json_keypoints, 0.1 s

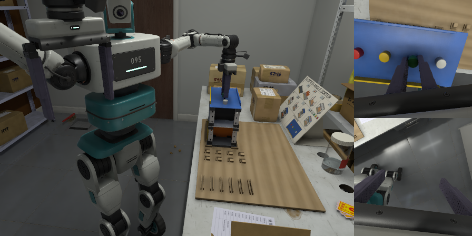R 371 -347 488, 0 0 -100, 0 -100 0, 128. L 274 467 258, -1 0 -100, 74 -67 -1, 23. Base. Camera 833 -583 684, -58 69 -44, 77 64 1
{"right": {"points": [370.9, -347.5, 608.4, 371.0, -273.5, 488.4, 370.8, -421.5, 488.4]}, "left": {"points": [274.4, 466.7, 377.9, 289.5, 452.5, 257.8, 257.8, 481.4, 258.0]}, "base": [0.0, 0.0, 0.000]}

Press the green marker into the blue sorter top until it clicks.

{"right": {"points": [370.7, -347.5, 608.4, 370.8, -273.5, 488.4, 370.7, -421.5, 488.4]}, "left": {"points": [274.0, 466.7, 364.9, 281.1, 460.1, 244.8, 266.1, 473.8, 244.9]}}
